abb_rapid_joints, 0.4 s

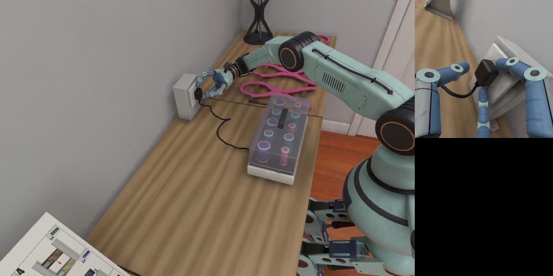R joints 36 67 50 86 97 -34, 618 -181 106, 46 88 -10, 89 -46 -5, 53, tips 0 -34 146, 32 11 146, -32 17 147. Torso joints 155. Base. Camera 193 627 716, 34 -64 -69, -92 -39 -9
MoveAbsJ [36.0,67.1,49.6,85.7,96.9,-34.3], vmax, fine, tool0;
g_MoveTo 53.1;
Set_thumb [0.0,-34.0,146.3];
Set_index [31.8,10.8,145.9];
Set_middle [-31.7,17.3,146.7];
Set_torso [155.0];
Set_base [0.0,0.0,0.0];

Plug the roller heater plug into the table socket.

MoveAbsJ [39.3,65.0,53.1,84.0,99.6,-35.8], vmax, fine, tool0;
g_MoveTo 57.0;
Set_thumb [0.0,-34.8,146.5];
Set_index [31.7,23.1,146.9];
Set_middle [-30.8,16.9,146.9];
Set_base [0.3,-0.1,0.0];
